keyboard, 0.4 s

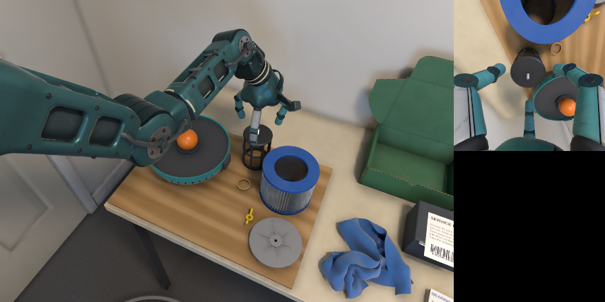R 74 589 566, -1 100 -1, -96 -1 -27, 92, tips 0 -54 152, 46 27 152, -47 27 152. Base. Camera 747, -1 78 63, 100 1 0

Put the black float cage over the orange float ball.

> d2 f6 w1 q1
